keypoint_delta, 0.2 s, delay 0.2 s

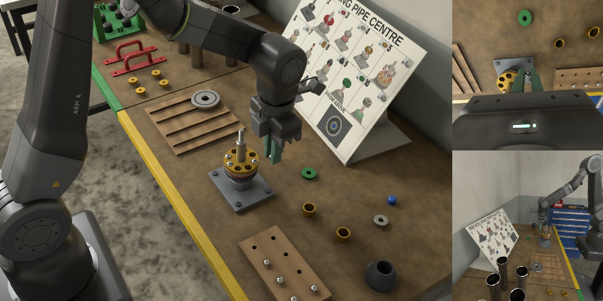R 81 694 709, 0 100 0, 49 0 -87, 12. Base. Camera 809, -1 69 72, 100 2 0

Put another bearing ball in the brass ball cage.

R479499534502501497497501505 B500500500
